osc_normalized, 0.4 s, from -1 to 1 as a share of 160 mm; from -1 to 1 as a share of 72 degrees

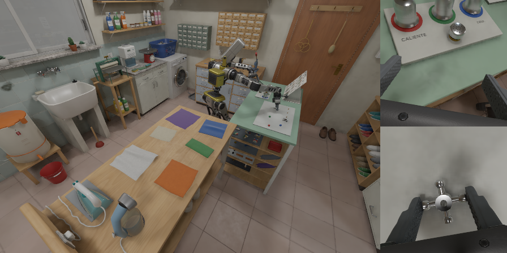R 268 -641 889, 18 -23 -96, -78 -62 0, 58. L 519 -142 952, -11 -77 -63, -99 14 0, 110. Base. Camera -1332 -1322 1797, 44 64 -63, 83 -56 1

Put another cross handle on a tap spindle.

[0.157, 0.228, 0.305, 0.000, -0.002, -0.023, 0.05, 0.000, 0.000, 0.000, 0.000, 0.000, 0.000, -1.00, 0.000, 0.000, 0.000]
